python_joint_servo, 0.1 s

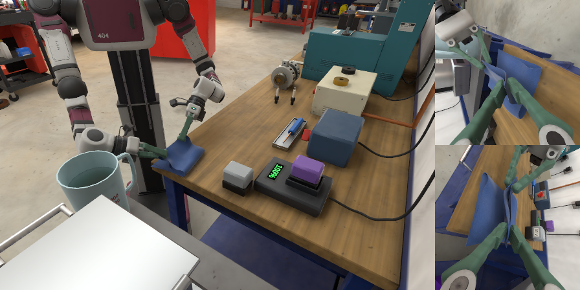R joints 38 -7 30 -114 73 -164, 453 111 932, -11 88 -45, 52 44 73, 3. L joints -16 24 108 -121 52 -110, 374 183 935, 61 -48 -63, -73 -2 -69, 3. Torso joints 875. Camera 1132 157 1453, -79 16 -59, 20 98 0
right.servo_j([0.662, -0.117, 0.521, -1.997, 1.266, -2.855])
right.gripper.move(0.003)
left.servo_j([-0.277, 0.425, 1.882, -2.106, 0.903, -1.924])
left.gripper.move(0.003)
torso.move(0.875)

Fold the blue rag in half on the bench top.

right.servo_j([0.654, -0.113, 0.528, -2.000, 1.276, -2.864])
right.gripper.move(0.006)
left.servo_j([-0.293, 0.408, 1.885, -2.114, 0.895, -1.993])
left.gripper.move(0.000)
